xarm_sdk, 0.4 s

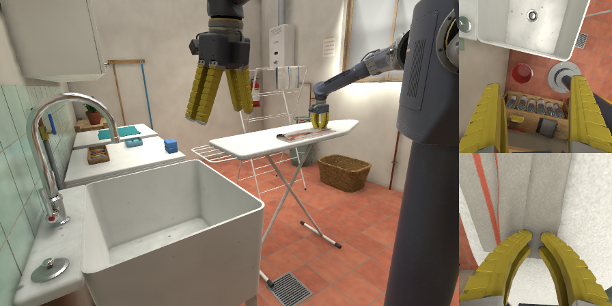R 327 -866 336, 0 0 -100, 78 -63 0, 14. L 489 270 602, 15 -5 -99, -34 -94 0, 110. Camera 284 725 679, 37 -88 -30, -93 -37 -6
right.set_servo_cartesian([326.8, -865.9, 336.1, -179.8, 0.1, 51.1])
right.set_gripper_position(106)
left.set_servo_cartesian([489.1, 269.8, 601.9, 179.9, -9.0, -19.7])
left.set_gripper_position(850)

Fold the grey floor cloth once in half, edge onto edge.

right.set_servo_cartesian([324.1, -864.2, 333.2, -179.8, 0.2, 51.0])
right.set_gripper_position(201)
left.set_servo_cartesian([489.2, 269.5, 601.9, 180.0, -9.0, -19.7])
